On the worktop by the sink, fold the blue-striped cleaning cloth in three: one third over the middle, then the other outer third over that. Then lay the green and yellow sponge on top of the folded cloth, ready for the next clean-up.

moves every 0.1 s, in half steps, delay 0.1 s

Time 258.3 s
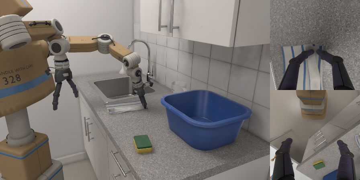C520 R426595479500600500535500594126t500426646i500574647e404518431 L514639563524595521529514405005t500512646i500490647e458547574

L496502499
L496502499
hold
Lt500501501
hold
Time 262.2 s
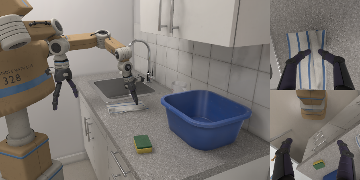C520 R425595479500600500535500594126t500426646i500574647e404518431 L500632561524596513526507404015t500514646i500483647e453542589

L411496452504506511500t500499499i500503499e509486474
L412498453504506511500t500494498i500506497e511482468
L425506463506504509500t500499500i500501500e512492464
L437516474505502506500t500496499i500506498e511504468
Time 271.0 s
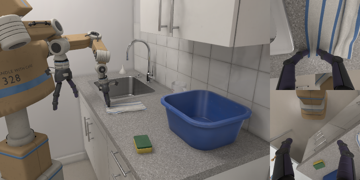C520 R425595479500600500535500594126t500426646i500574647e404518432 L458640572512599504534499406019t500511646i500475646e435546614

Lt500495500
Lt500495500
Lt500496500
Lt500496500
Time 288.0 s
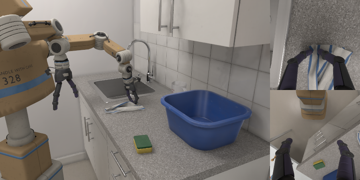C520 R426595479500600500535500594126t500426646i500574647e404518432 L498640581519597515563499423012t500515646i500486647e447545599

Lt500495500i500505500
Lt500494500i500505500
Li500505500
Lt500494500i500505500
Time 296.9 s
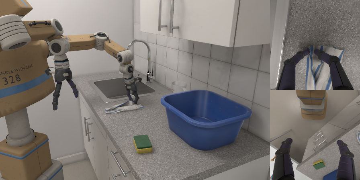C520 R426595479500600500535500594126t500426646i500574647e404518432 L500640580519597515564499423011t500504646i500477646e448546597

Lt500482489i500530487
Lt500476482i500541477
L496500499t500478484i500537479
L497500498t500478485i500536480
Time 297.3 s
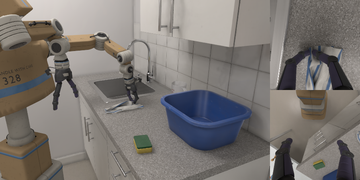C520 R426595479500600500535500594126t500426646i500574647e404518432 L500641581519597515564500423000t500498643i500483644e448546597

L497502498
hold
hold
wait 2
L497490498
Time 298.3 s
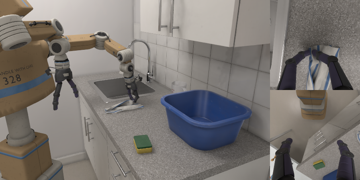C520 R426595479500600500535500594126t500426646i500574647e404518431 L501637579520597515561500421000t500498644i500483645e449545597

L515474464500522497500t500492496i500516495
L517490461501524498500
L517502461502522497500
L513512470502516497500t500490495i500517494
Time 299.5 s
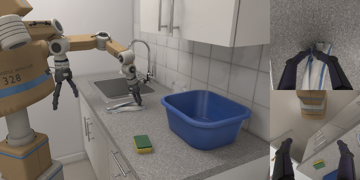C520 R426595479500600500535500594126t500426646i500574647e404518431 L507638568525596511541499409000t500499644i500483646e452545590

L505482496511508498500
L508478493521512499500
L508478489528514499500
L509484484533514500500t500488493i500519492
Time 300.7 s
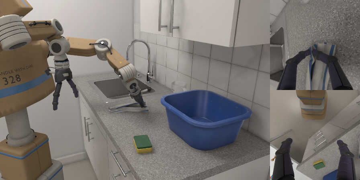C520 R426595479500600500535500594126t500426646i500574647e404518432 L513637561532576556519553417000t500499644i500483646e459551551

L496506492511504498500t500489494i500519492
L496500495t500490494i500518493
hold
hold
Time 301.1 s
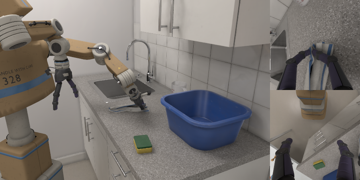C520 R426595479500600500535500594126t500426646i500574647e404518432 L513638559533572560518558421000t500499644i500483646e457556543

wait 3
L495496504
hold
hold
L496496499
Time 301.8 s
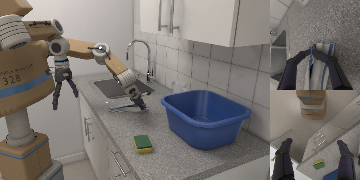C520 R426595479500600500535500594126t500426646i500574647e404518432 L513638560533572560518558421000t500499644i500483646e457556544

hold
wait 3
L497488500497502500500
L497480500496504499500
L500468500491506498500
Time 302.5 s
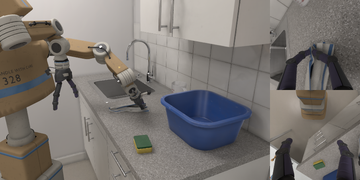C520 R426595479500600500535500594126t500426646i500574647e404518432 L513637560534573559517557420000t500499644i500483646e457555545

L501460498488508499500
L501462498488508499500t500488494i500520492
L501470498490508500500t500490494i500518493
L502478497493506500500
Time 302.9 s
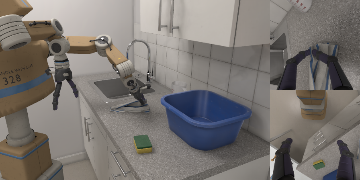C520 R426595479500600500535500594126t500426646i500574647e404518432 L514631559538577551513551415000t500499645i500483646e459546554

L501482496496504499500
hold
hold
hold
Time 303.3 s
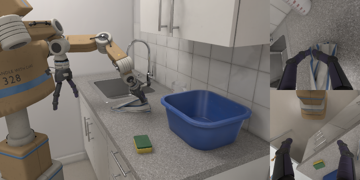C520 R426595479500600500535500594126t500426646i500574647e404518432 L515629559539578548511548413000t500499644i500483646e459543557

hold
L497498498506502499500
L496500495512506497500
L496502489521510496500
L495504486526512495500
L496508485530514493500
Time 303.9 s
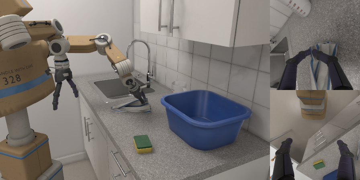C520 R426595479500600500535500594126t500426646i500574647e404518432 L515629558542574553508555417000t500499644i500483646e459545553

L495510484530516493500
L495512484529518492500
L495514484527518491500
L494512485523516493500
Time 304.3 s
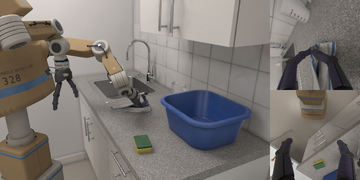C520 R426595479500600500535500594126t500426646i500574647e404518432 L515632555552559562502571430000t500499644i500483646e457553541

L495510486519512495500t500488494i500519492
L494506491514510495500t500489495i500517493
L495502494508506496500
L497498498504504498500
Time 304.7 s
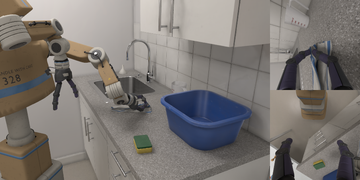C520 R426595479500600500535500594126t500426646i500574647e404518432 L515634552560548564499580440000t500499645i500483646e454560534

Li500518493
hold
hold
L496500492501502498500t500489494
L494504485500506497500
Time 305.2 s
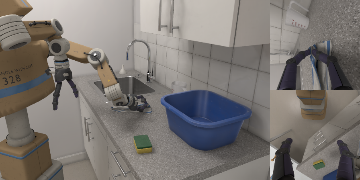C520 R426595479500600500535500594126t500426646i500574647e404518432 L515635552561547564499581442000t500499645i500483646e453561534

L496506479500508497500
L496506479498508496500
L496506482500506497500
L497502488498506499500
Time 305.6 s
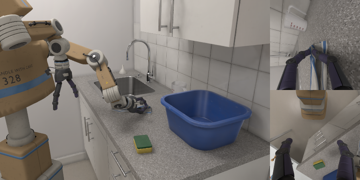C520 R426595479500600500535500594126t500426646i500574647e404518432 L515637548565546561498581442000t500499645i500483646e452563532

L496500492
hold
hold
hold
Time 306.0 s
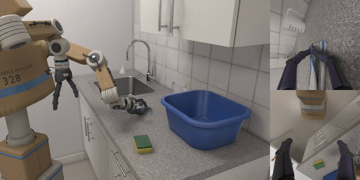C520 R426595479500600500535500594126t500426646i500574647e404518432 L515638547567546558496581441000t500499645i500483646e452563532

hold
hold
L497494500
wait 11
L497494498
L497492498t500494496i500516494
L497490500t500506499i500508497
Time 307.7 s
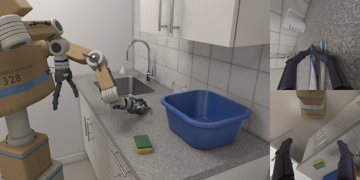C520 R426595479500600500535500594126t500426646i500574647e404518432 L515637546567546558496581441000t500499645i500483646e452563532

L497490500t500517501i500501500
Lt500519501i500498501
Lt500517502
L496492492t500507500
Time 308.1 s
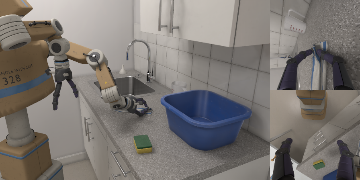C520 R426595479500600500535500594126t500426646i500574647e404518432 L515636546567546558496581441015t500515646i500484646e452562532

L495490484494500501500t500501500
L495484476485500504500e510478513
L494478478478500506500e521460536
L490474487470500507500e526446552
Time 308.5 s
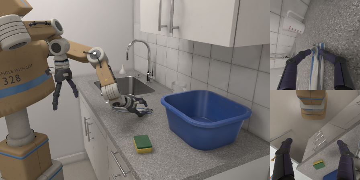C520 R426595479500600500535500594126t500426646i500574647e404518432 L515635543566551555495576435020t500519646i500482647e453560532

L487476498464500511500
L485476506463500512500
L483480512463500512500
L484480515463498512500
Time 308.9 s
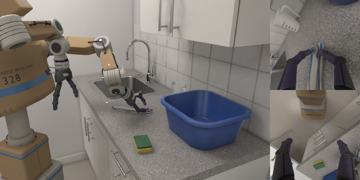C520 R426595479500600500535500594126t500426646i500574647e404518432 L513631542562567540490557419020t500519646i500482647e458547547

L482482517462498514500
L481482518462500514500
L481482518463500512500
L481484521463500512500
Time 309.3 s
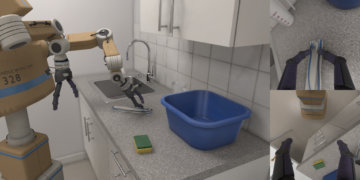C520 R426595479500600500535500594126t500426646i500574647e404518432 L510628545556580520487533406020t500519646i500482647e458539568

L483484519463500512500
L484484515467500510500
L487486510474502508500
L490490507481502505500
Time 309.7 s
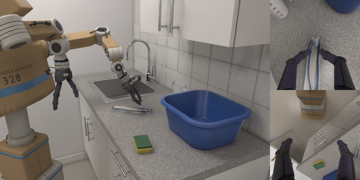C520 R426595479500600500535500594126t500426646i500574647e404518431 L507625548550587500486508401020t500519646i500482647e452537589

L492494507488500503500
L495496504493500502500
hold
hold
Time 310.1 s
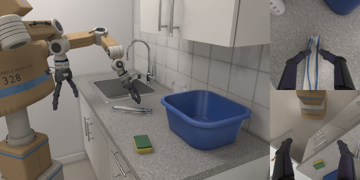C520 R426595479500600500535500594126t500426646i500574647e404518431 L506625549548587493485500401020t500519646i500482647e448538597

hold
hold
hold
L497498498
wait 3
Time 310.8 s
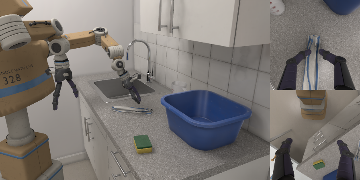C520 R426595479500600500535500594126t500426646i500574647e404518431 L506625549548588493485500401020t500519646i500482647e448538597

L504500501503500500500
L513504502506500499500
L523508503508500499500
L532512504510500500500
L536514505511500498500
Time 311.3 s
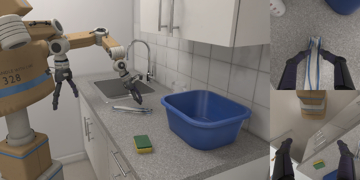C520 R426595479500600500535500594126t500426646i500574647e404518431 L509626550548588496485503401020t500519646i500482647e450539594

L534518505512500497500
L526524502512500497500
L518530499511500496500
L510530497507500498500
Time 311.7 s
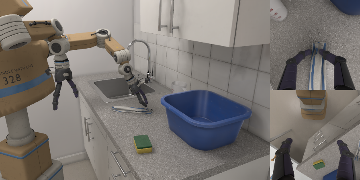C520 R426595479500600500535500594126t500426646i500574647e404518431 L517632551548587504485513402020t500519646i500482647e455542584

L501526498
L497518500501500498500
L497508500e501516498
L497502500e500516503
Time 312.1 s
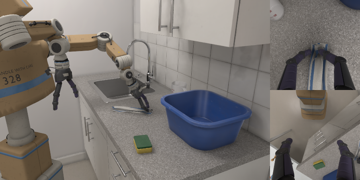C520 R426595479500600500535500594126t500426646i500574647e404518431 L518637551549587506485515402020t500519646i500482647e455545582

hold
hold
hold
L497496498
hold
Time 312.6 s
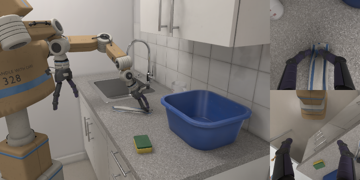C520 R426595479500600500535500594126t500426646i500574647e404518431 L518638551549587506485515402020t500519646i500482647e455546583

L497496498
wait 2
L498496496500504500500t500496500i500505500
L498496493497510500500
L498496493497514500500t500496500i500505500
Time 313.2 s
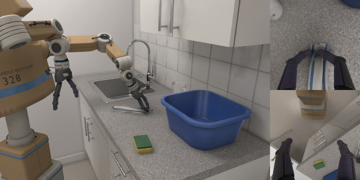C520 R426595479500600500535500594126t500426646i500574647e404518432 L518638551549587505483515403017t500517646i500484647e455546583

L496498495498514499500t500496500i500505500
L498498496498514499500t500496500i500505500
L496498495497512500500t500496500i500505500
L496496495499510502500t500496500i500506500
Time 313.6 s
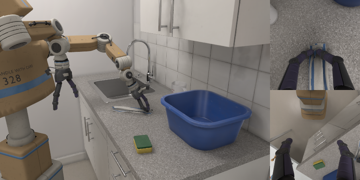C520 R426595479500600500535500594126t500426646i500574647e404518432 L519638549550587499473514405007t500512646i500489647e454546586

L496496495500510500500t500495500i500507499
Lt500495500i500507499
Lt500495500i500507499
Lt500494499
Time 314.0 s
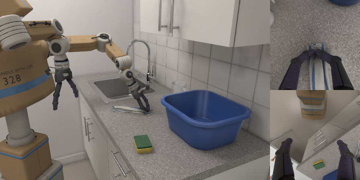C520 R426595479500600500535500594126t500426646i500574647e404518431 L518639549549587496468513406001t500509647i500492648e454546587

Lt500497499i500505498
Lt500486493i500521489
Lt500476486i500535478
Lt500469480i500543467
Li500543468
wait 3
L498492499
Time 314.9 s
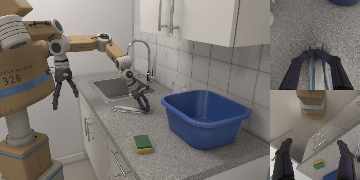C520 R426595479500600500535500594126t500426646i500574647e404518432 L518638549549587496468513406000t500508647i500493648e454546587

L497484498
L497474498503498500500
L496468495506496499500
L499464492510494497500
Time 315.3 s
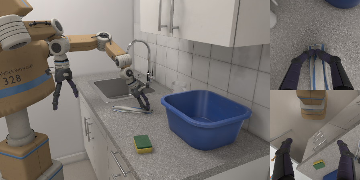C520 R426595479500600500535500594126t500426646i500574647e404518432 L518635549549587497469514406000t500508647i500493648e454545587

L500464490512494497500
L500468490512494497500
L499474492510494497500
L498482493507496498500
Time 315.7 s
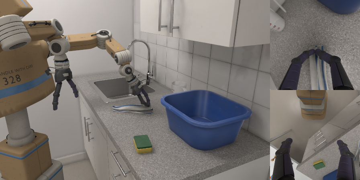C520 R426595479500600500535500594126t500426646i500574647e404518431 L519629547551586506474522406000t500508647i500493648e455541582

L498486496504498498500
L498492499503498500500
hold
L497496498
